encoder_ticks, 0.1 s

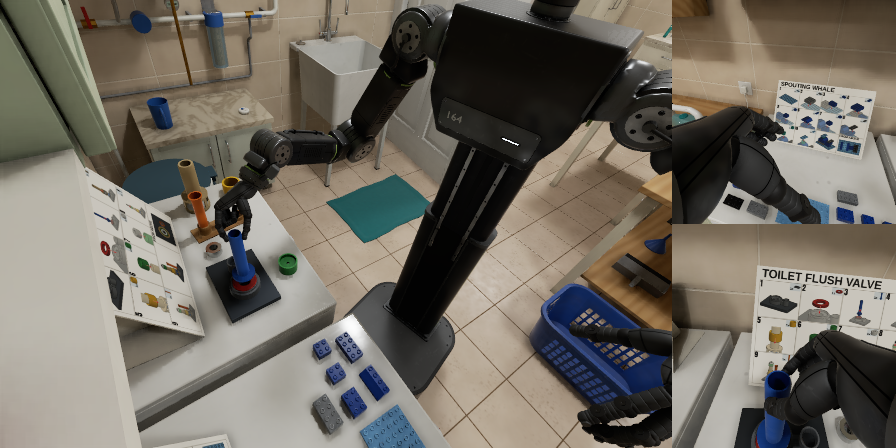R joints 1 19 7 110 24 -63 45, 527 -285 1059, 31 48 -82, 84 -55 0, 13, tips 13 22 104, 12 56 105, 6 38 53, -9 35 47, -18 35 43. L joints -6 70 15 131 66 -59 71, 463 281 1257, 21 -61 -77, -94 -34 1, 81, tips 13 10 103, 18 -89 104, 3 -90 105, -11 -90 102, -24 -88 86. Torso joints 938. Base. Camera 750 148 1581, -56 -42 -71, -67 74 9
2059,2268,2130,3302,2319,1327,2565,13,13,22,104,12,56,105,6,38,53,-9,35,47,-18,35,43,1974,2840,2217,3541,2794,1381,2857,81,13,10,103,18,-89,104,3,-90,105,-11,-90,102,-24,-88,86,938,0,0,2048

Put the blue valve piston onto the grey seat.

2061,2268,2130,3300,2319,1329,2564,0,14,33,101,14,45,102,6,38,53,-9,35,47,-18,35,42,1975,2840,2216,3540,2794,1381,2857,81,13,10,103,18,-89,104,3,-89,105,-11,-90,102,-24,-88,86,938,0,0,2048
